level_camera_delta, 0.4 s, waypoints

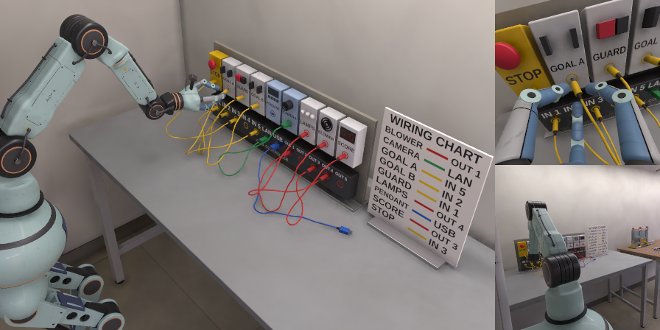R -108 866 1614, 84 13 52, 31 67 -67, 30, tips 0 -23 147, 20 12 147, -20 11 147. Base. Camera 1044, 0 59 81, 100 1 0

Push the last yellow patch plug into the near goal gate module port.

R502504498505491494489t500507500i495497500m505497500 B500500500
